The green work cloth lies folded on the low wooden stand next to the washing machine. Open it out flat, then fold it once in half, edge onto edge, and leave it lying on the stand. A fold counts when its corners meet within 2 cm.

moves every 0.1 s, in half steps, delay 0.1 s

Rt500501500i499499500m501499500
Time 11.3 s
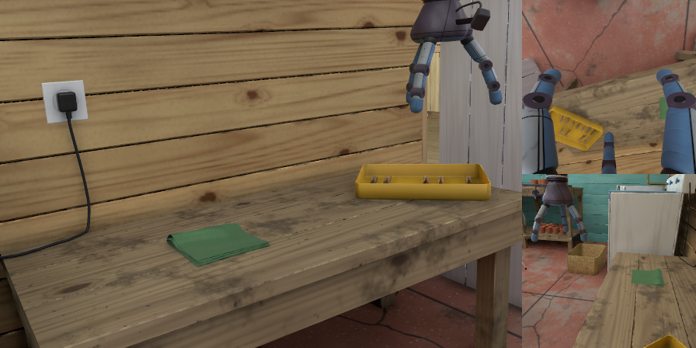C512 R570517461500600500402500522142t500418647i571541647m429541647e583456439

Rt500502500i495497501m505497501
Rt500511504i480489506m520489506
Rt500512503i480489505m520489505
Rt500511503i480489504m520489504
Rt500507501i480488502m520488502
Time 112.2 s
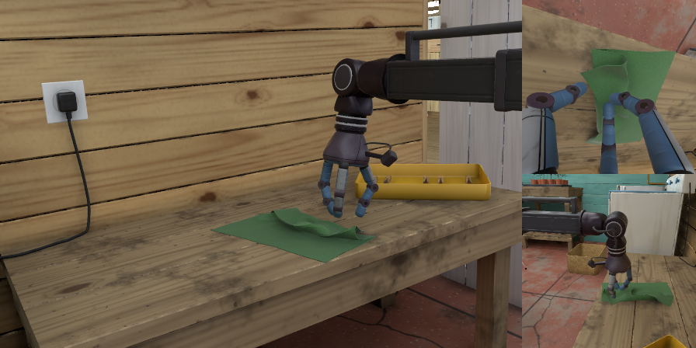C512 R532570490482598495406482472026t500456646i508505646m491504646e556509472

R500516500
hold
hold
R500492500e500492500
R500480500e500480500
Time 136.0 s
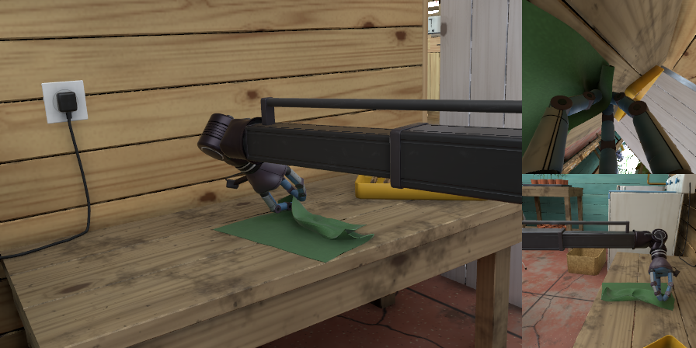C512 R514572526559564549549423541005t500480647i506501649m494501649e496533478

R498506501497500505500t500505500
R500506500497500503500t500505500
R499506498497500503500t500506500
R498506499497500503500t500506500
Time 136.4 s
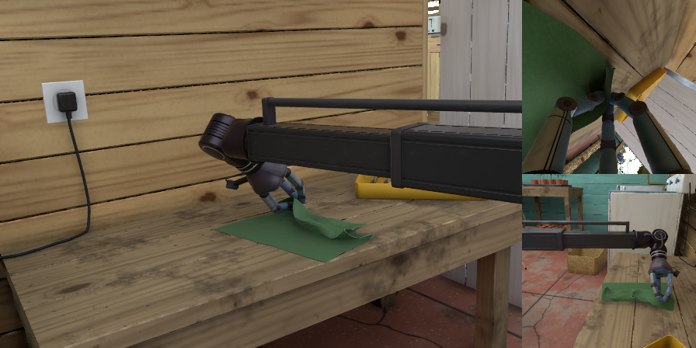C512 R514573526558566548551425542002t500485647i506502649m495501649e496533478

R498506499497500503500t500503499i494498497m506498497
Rt500507496i488494493m512494493
R500502500499500502500t500511494i482490489m517491489
Rt500514493i480489487m519489487
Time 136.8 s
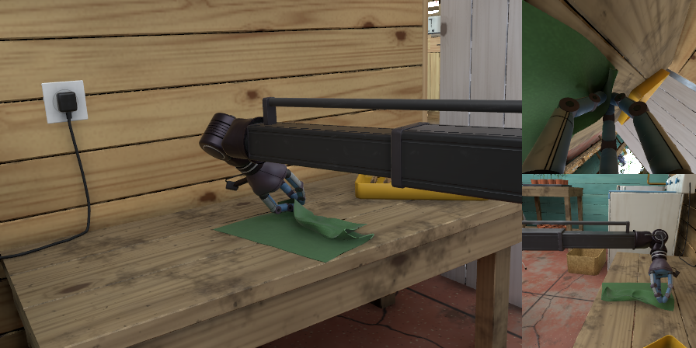C512 R514574525557568547552426543000t500487647i505502649m495502649e496533479

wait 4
R495484497506494492500
R491468496513488486500
R483458492518482481500
R477456490518478481500
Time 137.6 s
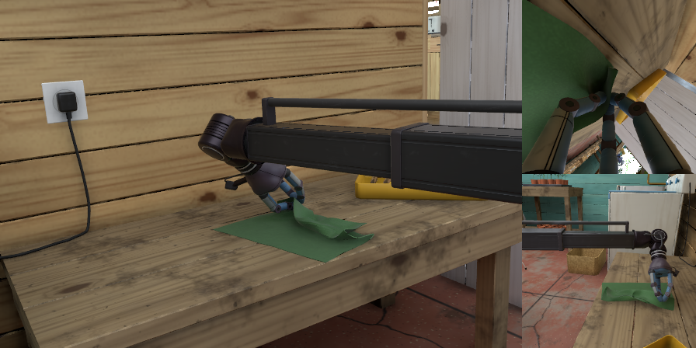C512 R513572525558565550549424542000t500487647i505502649m495502649e496533477

R469460484516476483500
R459464478515476488500
R456474476510480491500
R457484478507484494500
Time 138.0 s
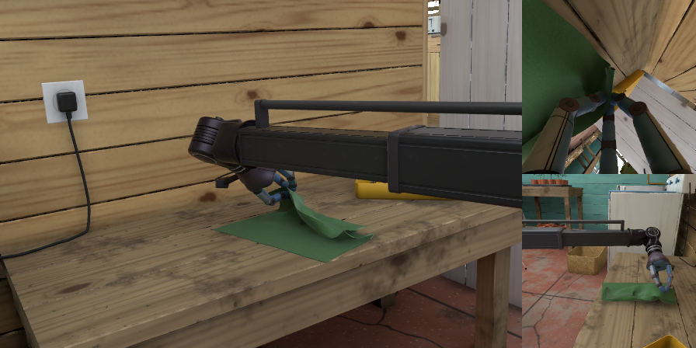C512 R508566523556554563536416540000t500487647i505502649m495502649e492533468

R469492484
hold
R495498497
hold
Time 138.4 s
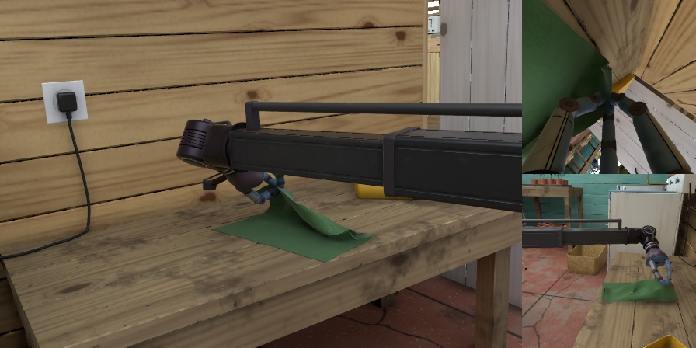C512 R503563520553550568531414540000t500487647i505502649m495502649e489533462

hold
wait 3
R485504490499500502500
R470508479497500505500
R457516472491500506500
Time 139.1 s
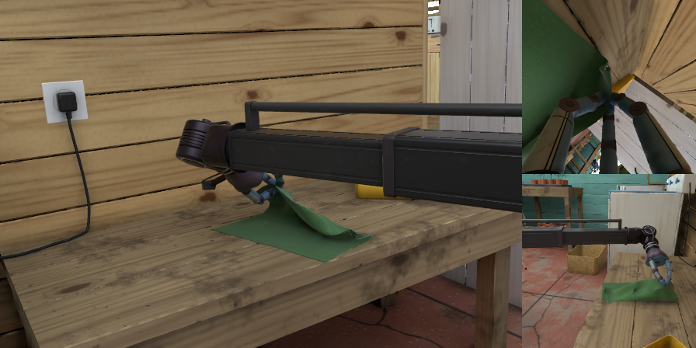C512 R502564520553550568531414540000t500487647i505502649m495502649e489533462

R455524473488502509500
R461532477485504512500
R466536480483506515500
R476538486481508515500
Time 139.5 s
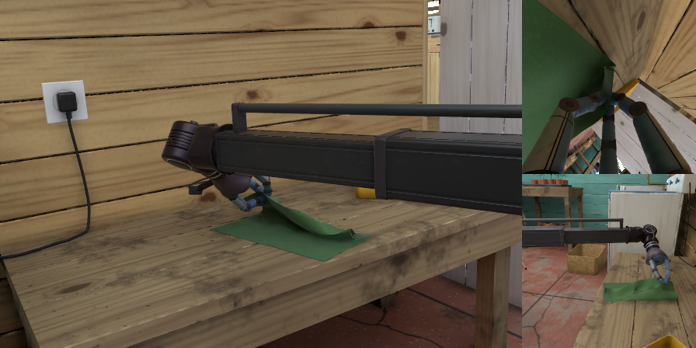C512 R495567516551556565535417544000t500487647i505502649m495502649e483533460

R481536491481506513500
R490526494486504510500
R495514497
hold
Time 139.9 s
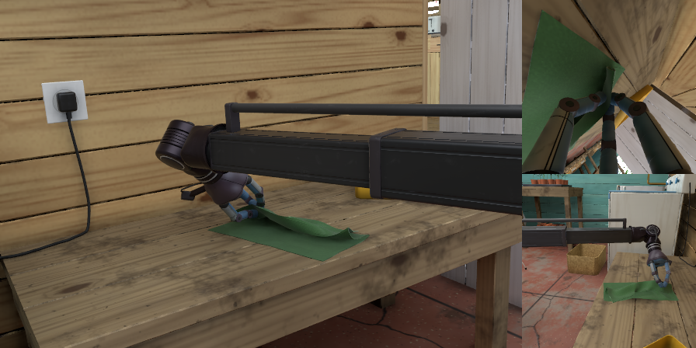C512 R491573514548566557543425550000t500487647i505502649m495502649e481533463

hold
hold
Rt500512494i481490488m518490488
Rt500495502i499500499m500501499
R500498500t500458506i537522506m463522506
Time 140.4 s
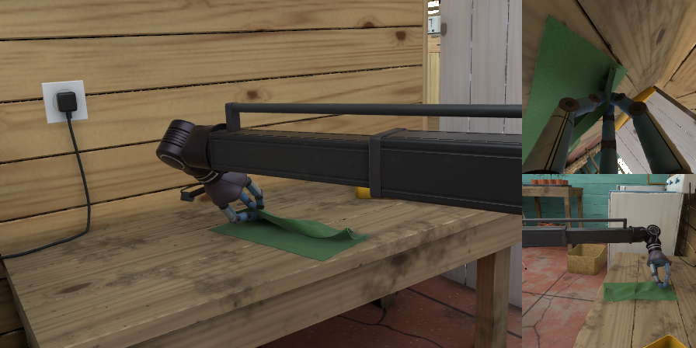C512 R491574513548567556544426551001t500486647i505502649m495502649e481533463

R498498499t500438501i560535500m440536500
R494496493501500498500t500444496i555533498
R488500485t500442491i538523491m462522491
R479502477501500498500t500438486i518511493
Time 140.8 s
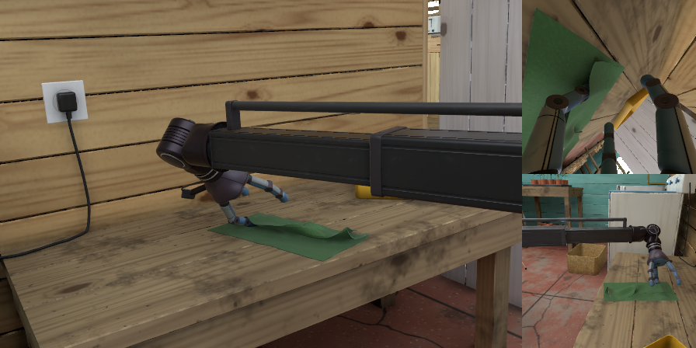C512 R492572514549566557543425550098t500464651i559534652m442534652e481532463

R476500471503500497500t500433482m491505496
R468500465503500497500t500433480
R465498462503500495500t500437480
R465496464505498495500
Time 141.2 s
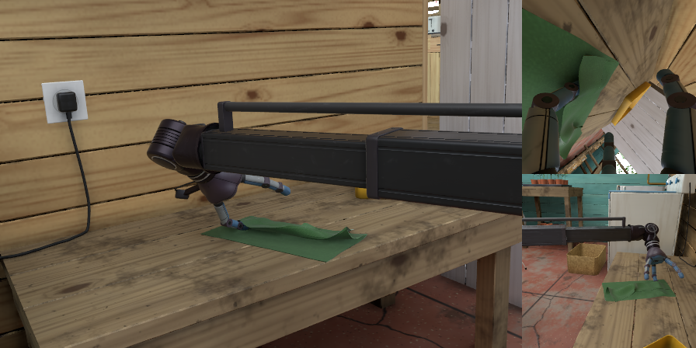C512 R489570510550563559542422547124t500453649i571541647m429541647e478532459

R469492471505498495500
R478496479503500495500
Rt500447482
R492506494t500448481
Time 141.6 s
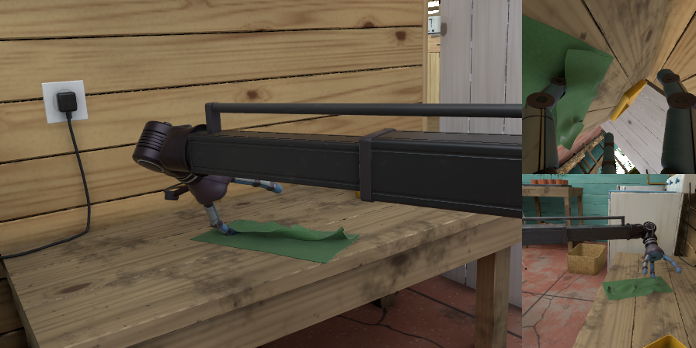C512 R485568506552560561539420545132t500441647i571541646m429541647e473532454

Rt500448480
R493508496t500447479
Rt500446478
Rt500445476
R495504497t500443474
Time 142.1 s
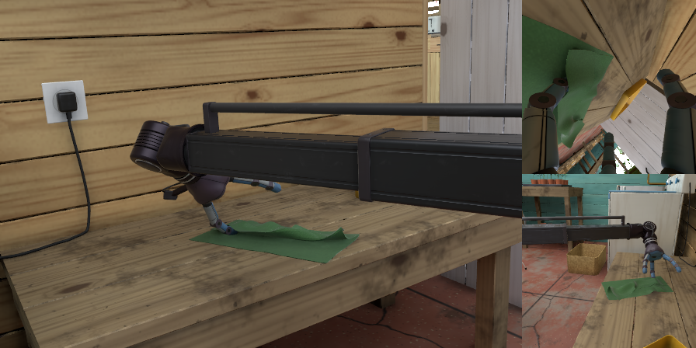C512 R485568506552559561539420545132t500442650i571541646m429541647e472532454

R495492497e498486494
R495474497e498468494
R493456496500498500500e495454491
R493440496e493444489
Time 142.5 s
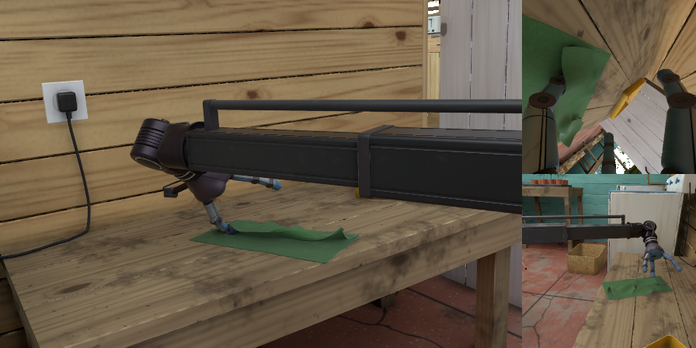C512 R485566506553559561539419544138t500432649i571541646m429541647e473530454

R493432496t500463478e493440489
R495428497t500479485e492440492
R500428500t500508507e495440497
R500432500t500526518e498440499
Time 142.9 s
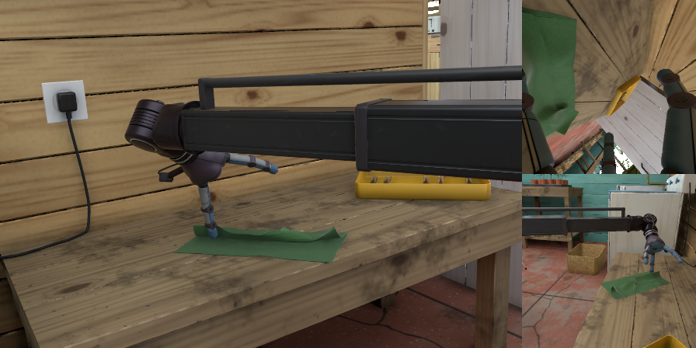C512 R484557505552558562538419544142t500386626i571541646m429541647e472521452

R502436501t500528518e501440504
R502446501t500520511e503442505
R502464501e503458505
hold
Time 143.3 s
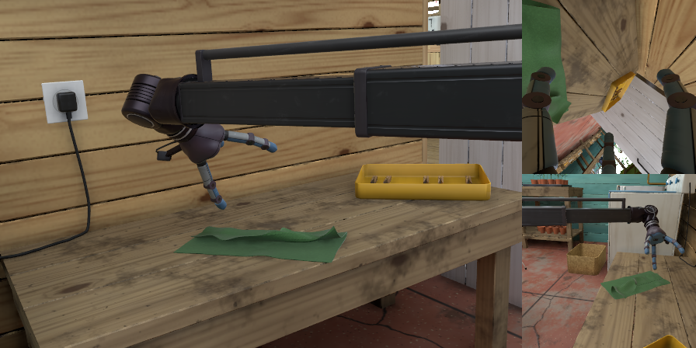C512 R484546505553558562538419544142t500414645i571541646m429541647e472510452

R498494499
hold
hold
hold
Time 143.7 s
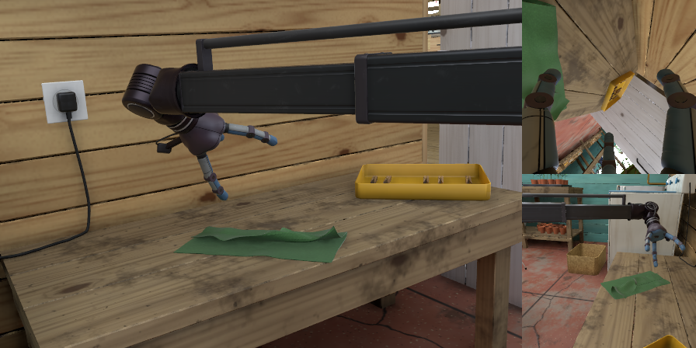C512 R484544505552559562538419545142t500418647i571541646m429541647e472508453

R499504498496500501500
R502530491481496507500
R502556485462492514500
R505574480450488522500
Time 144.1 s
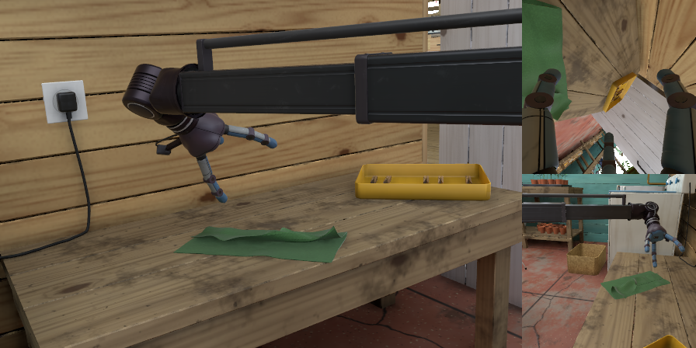C512 R484547505550563559539422549142t500418647i571541646m429541647e473508453

R504578478445484525500
R504572478445482527500
R504564478446482529500
R502556477446482529500
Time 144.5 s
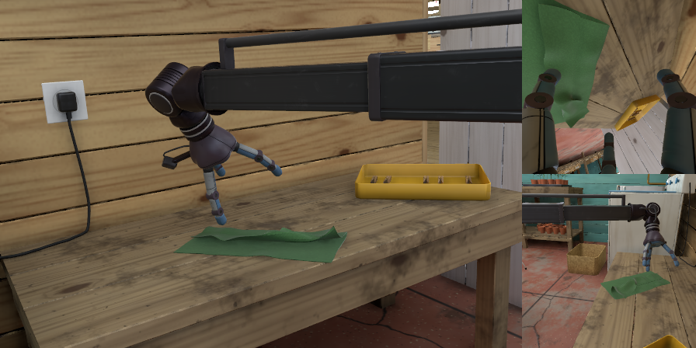C512 R484560501536584541543447573142t500418647i571541646m429541647e481508459

R504546478446480531500
R504536478447480533500
R507526480447478533500
R504518478449478534500
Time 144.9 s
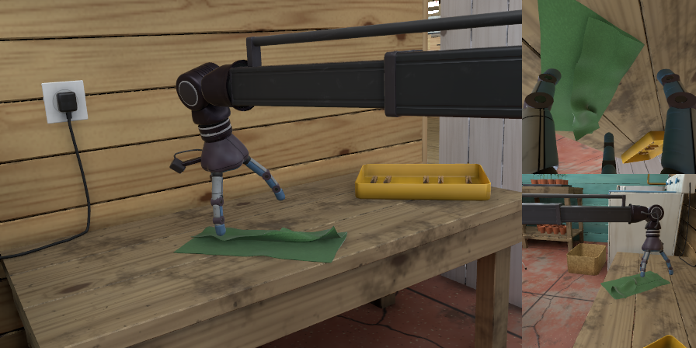C512 R484568496516597516541479589142t500418647i571541646m429541647e491508468

R505508480453480533500
R502500485467486525500
R502498493
hold
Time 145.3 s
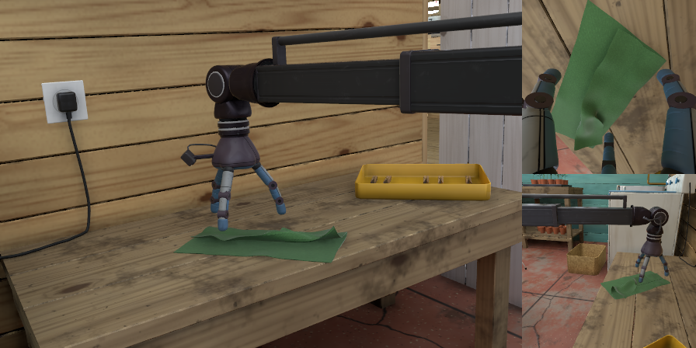C512 R484569492499600493532507595142t500418647i571541646m429541647e502508478

hold
hold
R500500500
R500510500e501510502
R500526500e501526502
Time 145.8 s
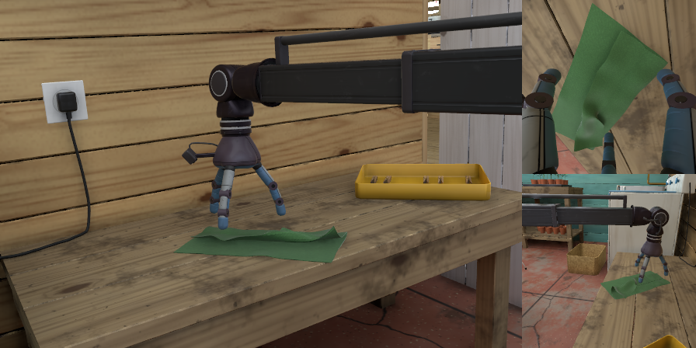C512 R484569492498600492531509595142t500418647i571541646m429541647e503508479

R500544500e501542502
R500552500e501552502
R500546500e501546502
R500530500e501530502
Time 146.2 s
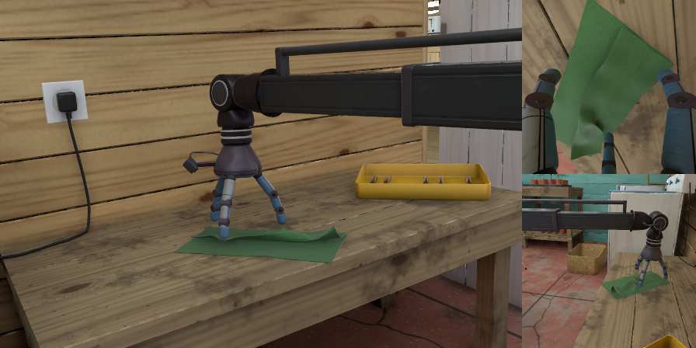C512 R484575492498600492531509595142t500418647i571541646m429541647e503513479

hold
hold
R500500500
R500500500498500501500
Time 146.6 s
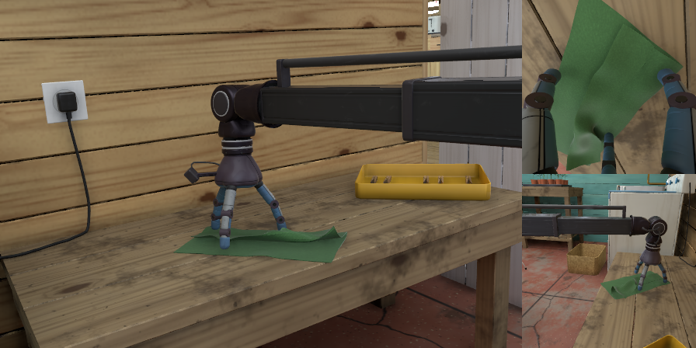C512 R484578492497600492531508595142t500418647i571541646m429541646e503517479

hold
Ri499499501
hold
R500504500
hold
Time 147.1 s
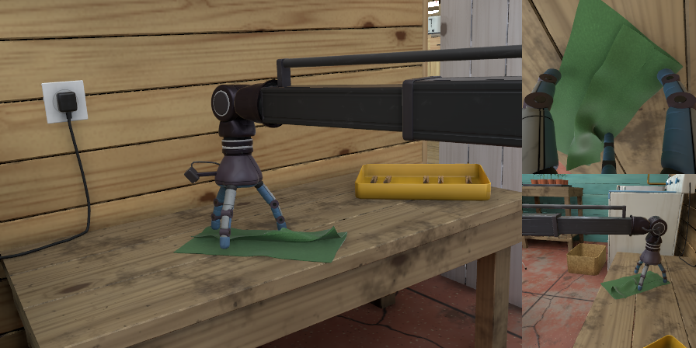C512 R484578492497600492531509595142t500418647i571541647m429541646e503517479

hold
hold
R506502467498484499500
R511502433498470499500
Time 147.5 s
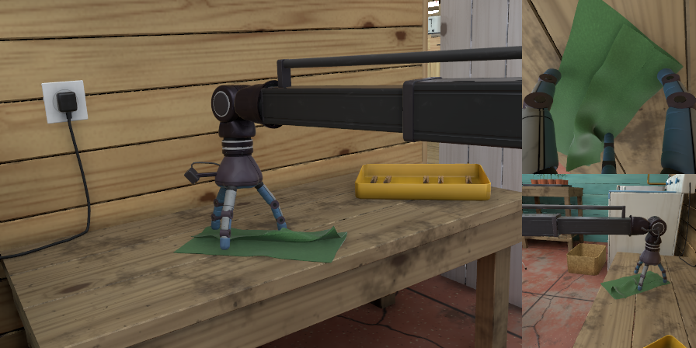C512 R485578492497600493531508595142t500418647i572541646m429541646e503517478

R517502402496456499500
R523500392496454499500i495496503
R529500393496452499500i495495503m501497502
R537500397496452499500i494494503
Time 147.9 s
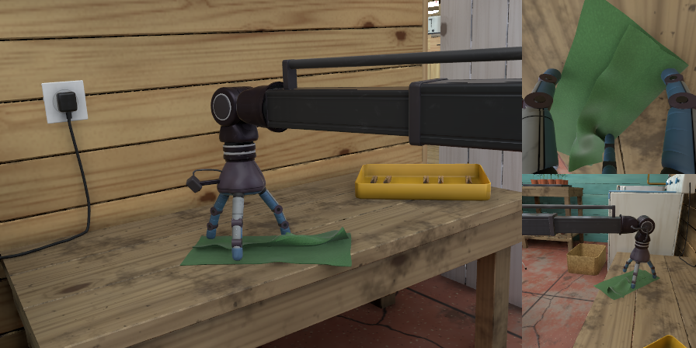C512 R487579478500600493509507599142t500418647i574545645m428543646e505517467

R543500399496450499500i493493504m502496502
R550500402496450499500i493493503m503495502
R555500403495452497500i493492503m504494502
R557500404495452497500
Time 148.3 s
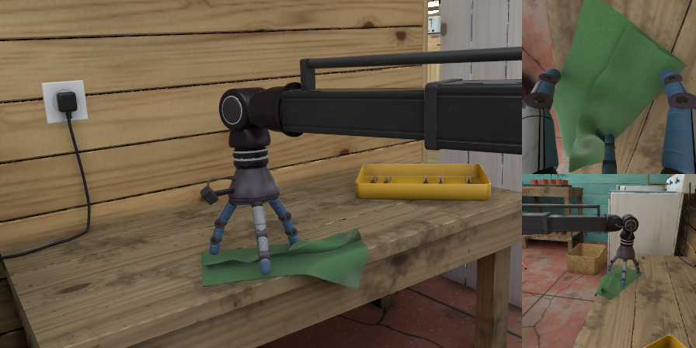C512 R494579462501600493482507598142t500418647i573543645m427543646e511517451

R561500405495452497500i493492504m504494502
R562500413495454497500
R547500438495468497500m504495502
R526500464
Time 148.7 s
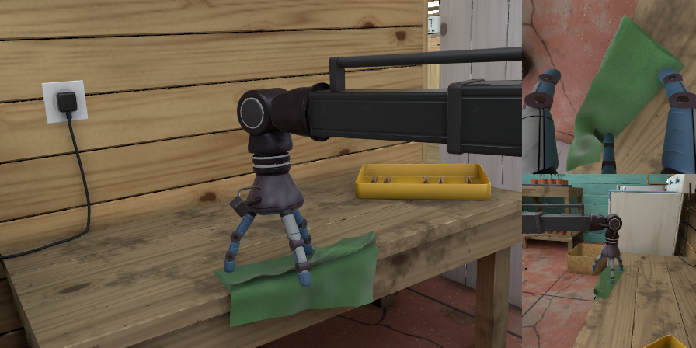C512 R503579448503600494457507590142t500418647i573542646m428541646e519517437

Ri492492504
Rm504495503
R501500496495498495500
hold
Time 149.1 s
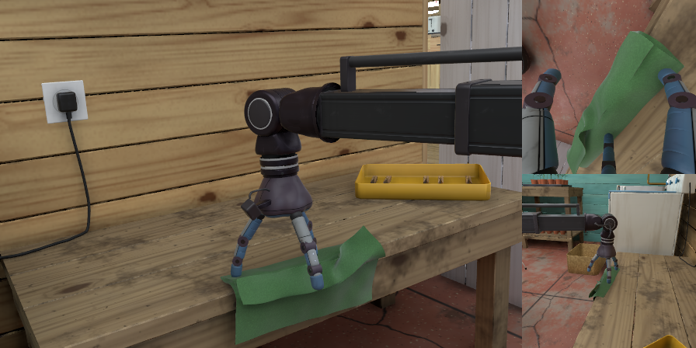C512 R505579445503600494453507588142t500418647i572541646m428541646e522517433

Ri492492505
Rm505496503
Ri491492505m506496503
Ri491492504m506496502
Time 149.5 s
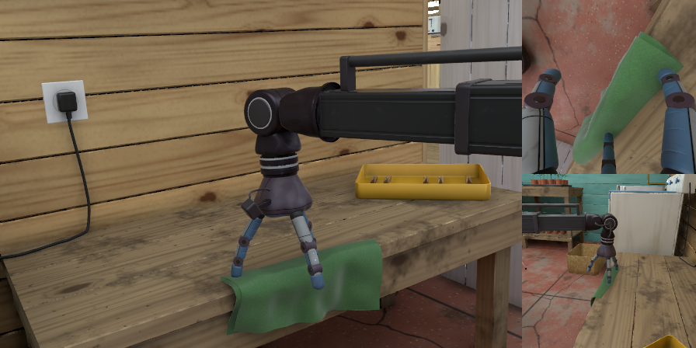C512 R505578445503600494453507588142t500418647i572541647m428541647e522517433

hold
hold
hold
hold
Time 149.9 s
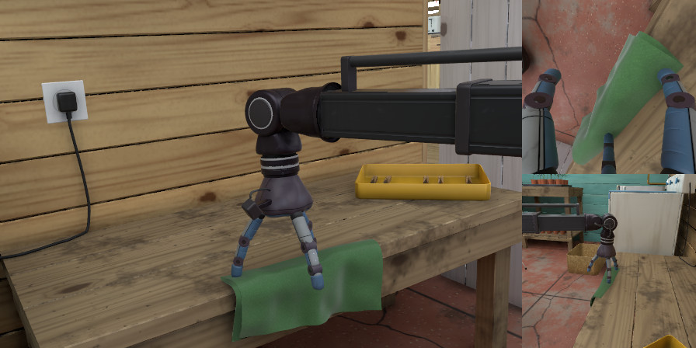C512 R505579445503600494453507588142t500418647i572541647m428541646e523517433

Ri490492504m507496503
hold
hold
Ri490492504
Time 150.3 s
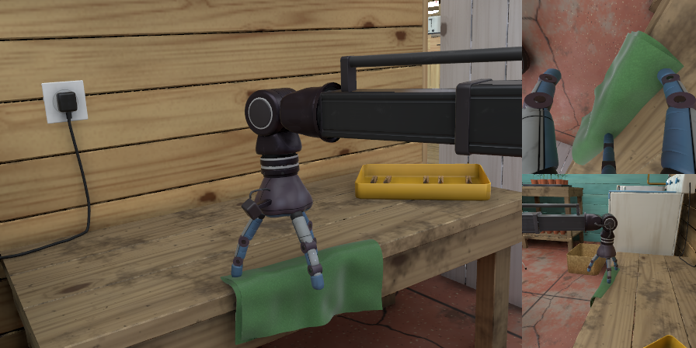C512 R505579445503600494453507588142t500418647i572541646m428541646e523517433

R499502502
R489502522497496495500m508496504
R477500546495494495500
R466500565495494495500i489494504
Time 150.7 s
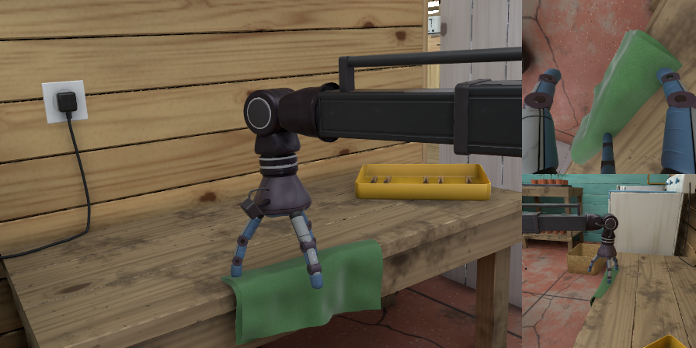C512 R505579446503600494452507588142t500418647i572537647m428536647e522518434

R458502575495494495500i489499503m508504502
R457502578497494495500i490504502m507506501
R457504578497494497500i491508502m507508501
R457504580i492510502m506509501
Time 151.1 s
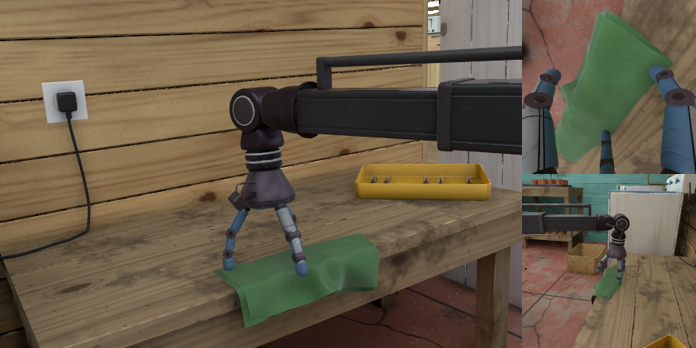C512 R499578457504600493449508586140t500418647i569530648m431534648e516517444

R457504580497496497500i493512501m505510500
R457504580497496495500i493511501m505509500
R457504580i493511501m505508500
R457502578495498495500i493510501
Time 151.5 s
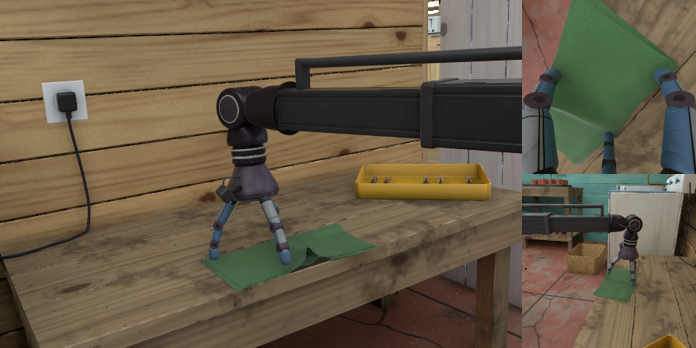C512 R493578469504600493447508584142t500418647i570538647m431541647e509518455

R460502573i493508501m504505500
R470502551i492505501m503503500
hold
R493502512i492502502
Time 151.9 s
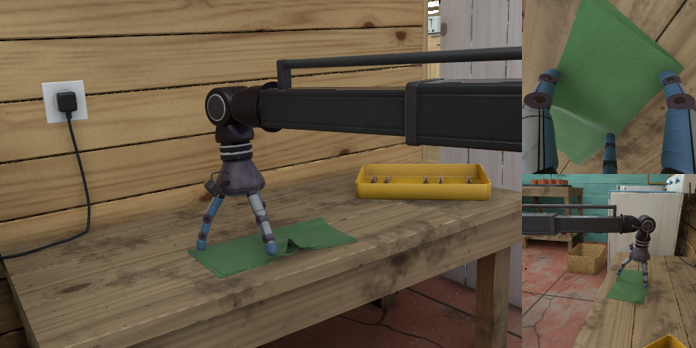C512 R487578479504600492446509584142t500418647i571545646m430544646e503518466

R498502507i493500502m503501501
hold
Ri493499503m503500502
R488502503497506495500i493498503m503500502
R473502501497516495500i493498503m503499502
